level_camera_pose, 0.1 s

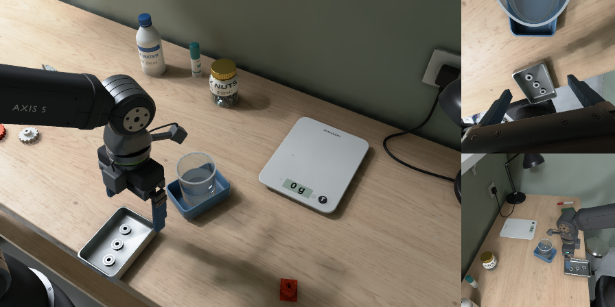R -185 668 442, -10 99 -13, 78 -1 -62, 110. Camera 759, -2 77 64, 100 2 0
R454667360490599487578499438110

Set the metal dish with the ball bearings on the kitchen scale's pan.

R446672354488597481583500445110
